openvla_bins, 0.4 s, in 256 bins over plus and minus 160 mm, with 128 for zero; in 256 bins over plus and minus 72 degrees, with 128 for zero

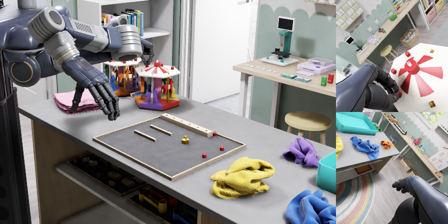R -184 -5 1224, -1 94 35, 93 13 -34, 96, tips 15 -12 123, 21 106 124, 4 106 125, -13 107 122, -28 104 102. L -107 -247 2403, 6 92 39, -91 21 -36, 0, tips 15 -41 124, 24 -56 126, 6 -55 126, -10 -41 66, -22 -39 59. Base. Camera 816, 2 -94 -35

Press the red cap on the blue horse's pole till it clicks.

127 130 126 128 128 128 255 128 128 128 128 128 128 128 128 128 128 128 128 128 128 128 125 149 132 128 128 128 0 128 124 126 128 129 127 128 128 127 128 128 127 128 128 128 128 128 128
